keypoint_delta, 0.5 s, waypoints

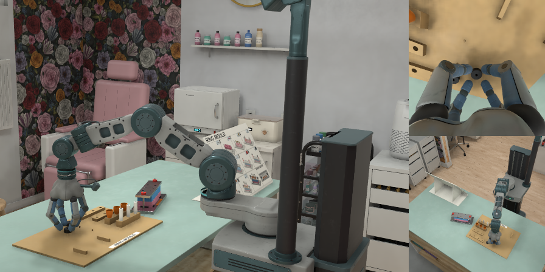R -434 635 1608, 0 100 0, -77 0 -64, 35, tips 0 -27 158, 27 0 158, 0 27 157, -27 0 157. Base. Camera 1522, 1 20 98, 100 -3 0

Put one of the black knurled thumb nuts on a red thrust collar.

R501512500494500496504500505t500505500i495500500m500495500r505500500 B500500500
